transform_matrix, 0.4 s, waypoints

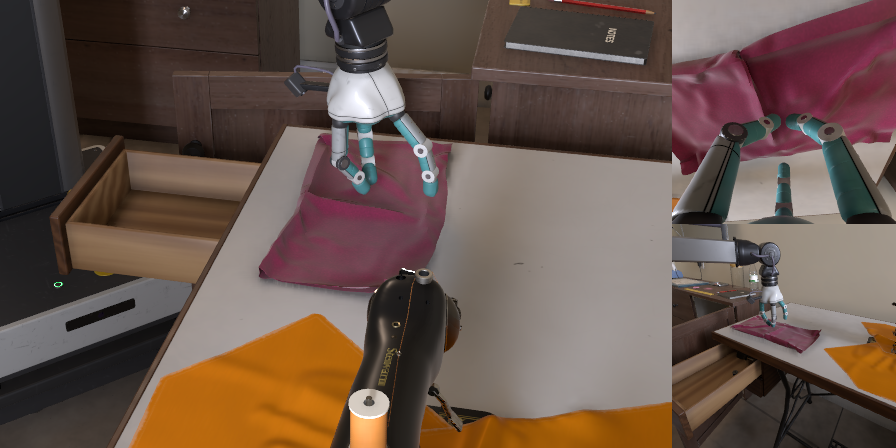R 961 146 796, 8 5 -100, -5 100 5, 50, tips 0 -13 148, 11 5 148, -64 37 147. Camera 1883 -502 1458, -71 46 -54, 54 84 0
matrix: -0.996 -0.053 0.075 0.961 -0.050 0.997 0.053 0.146 -0.078 0.049 -0.996 0.796; gripper: 0.050; thumb: 0.000 -0.013 0.148; index: 0.011 0.005 0.148; middle: -0.064 0.037 0.147

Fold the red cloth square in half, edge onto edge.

matrix: -0.996 -0.054 0.075 0.961 -0.050 0.997 0.053 0.146 -0.078 0.049 -0.996 0.814; middle: -0.065 0.037 0.147
